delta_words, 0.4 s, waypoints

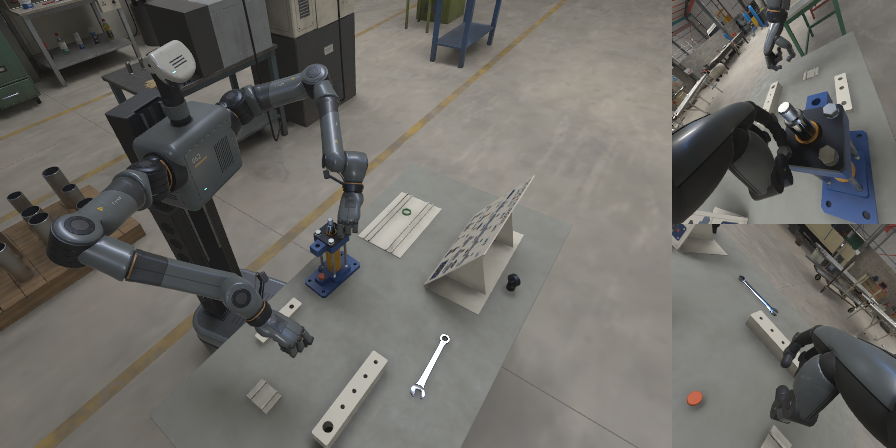R -164 903 472, 0 100 0, 92 0 -40, 14, tips 17 26 108, 26 67 109, 6 44 75, -13 41 67. L -17 857 821, -3 100 -5, 14 5 99, 0, tips 17 -36 105, 25 -56 107, 6 -45 64, -14 -43 56. Base. Camera 1839, -4 70 71, 100 6 0

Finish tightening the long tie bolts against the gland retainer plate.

R right 0 open 1t500499500i500500500m500500499r500500499 L left 2 down 2 away 1 cw 3 tipright 1t503486495i499514492m500500500r500500500 B500500500
